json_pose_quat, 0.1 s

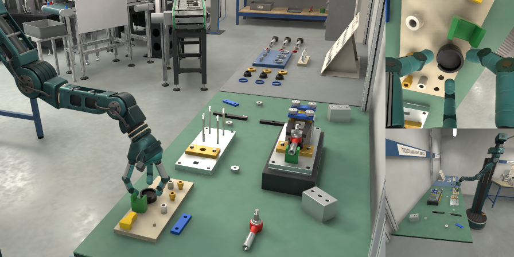R 176 -508 56, 0 0 -100, -1 100 0, 56, tips 0 -36 153, 31 18 153, -31 18 153. Base. Camera -578 -1143 699, 76 49 -43, 53 -85 -2
{"arm": {"position": [0.176, -0.508, 0.056], "rotation": [0.000, 0.006, -1.000, -0.001], "gripper": 0.056, "thumb": [0.000, -0.036, 0.153], "index": [0.031, 0.018, 0.153], "middle": [-0.031, 0.018, 0.153]}, "base": [0.000, 0.000, 0.000]}

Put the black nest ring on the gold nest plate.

{"arm": {"position": [0.175, -0.509, 0.039], "index": [0.032, 0.018, 0.153]}}
